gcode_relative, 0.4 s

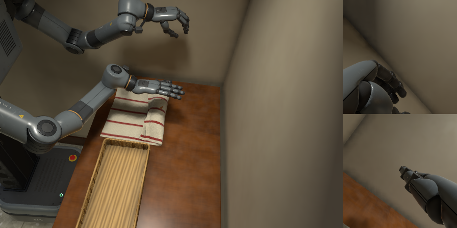R 666 51 121, 50 -4 -87, 86 -7 50, 28, tips 58 103 74, 33 143 97, 6 154 101, -22 144 97. L 720 220 339, 55 16 -82, -81 -13 -57, 24, tips 17 -26 123, 25 -67 124, 6 -67 125, -14 -67 121. Base. Camera 673 -698 943, 4 64 -77, 100 4 8

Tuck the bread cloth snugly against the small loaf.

T1 G91 G1 X18.8 Y8.3 Z-40.7 A0.1 B-0.5 C-0.1 S28.3
T1 M100 (index) 0.2 -1.0 0.6
T2 G91 G1 X0.0 Y0.0 Z0.0 A0.0 B0.0 C0.0 S24.7
